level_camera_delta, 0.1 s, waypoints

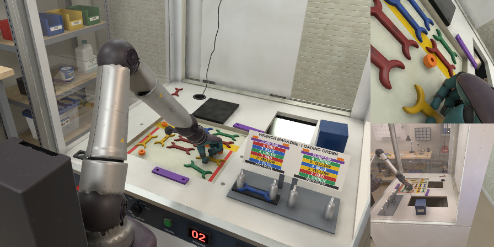R 102 716 998, 24 97 -10, 50 -4 86, 4, tips 18 32 106, 19 58 107, 7 44 74, -10 40 66, -22 39 60. Base. Camera 693, 0 49 87, 100 -1 0

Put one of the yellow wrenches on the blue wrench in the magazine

R500490499500500500496t501508497i501494497m500500498r500500498l501500498 B500500500
